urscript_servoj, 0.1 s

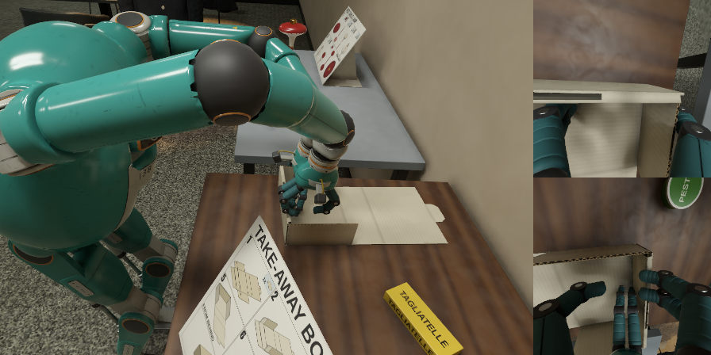R joints 131 40 -124 85 -46 57 44, 513 -75 80, -13 6 -99, -99 -6 13, 40, tips 0 -29 129, 12 29 136, -12 28 131. L joints 106 34 -90 77 101 -87 -20, 489 57 33, -21 15 -97, -9 98 17, 122, tips 0 70 146, 12 -67 148, -12 -72 146. Torso joints 424. Base. Camera 418 -650 637, 1 78 -63, 100 3 5
servoj([2.2894, 0.6950, -2.1676, 1.4792, -0.8090, 0.9921, 0.7647]) # right
rq_move(174) # right
set_thumb([0.000, -0.029, 0.129]) # right
set_index([0.012, 0.029, 0.136]) # right
set_middle([-0.012, 0.028, 0.131]) # right
servoj([1.8568, 0.5897, -1.5641, 1.3464, 1.7543, -1.5179, -0.3415]) # left
rq_move(8) # left
set_thumb([0.000, 0.070, 0.146]) # left
set_index([0.012, -0.067, 0.148]) # left
set_middle([-0.012, -0.072, 0.146]) # left
set_torso([0.424])
set_base([0.000, 0.000, 0.0000])

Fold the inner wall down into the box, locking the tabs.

servoj([2.2787, 0.6802, -2.1435, 1.4369, -0.7878, 1.0672, 0.7029]) # right
rq_move(163) # right
set_index([0.012, 0.040, 0.139]) # right
servoj([1.8524, 0.5606, -1.5832, 1.3118, 1.7529, -1.5411, -0.3466]) # left
set_thumb([0.000, 0.071, 0.146]) # left
set_index([0.012, -0.070, 0.147]) # left
set_middle([-0.012, -0.066, 0.148]) # left
set_base([0.000, 0.000, -0.0002])
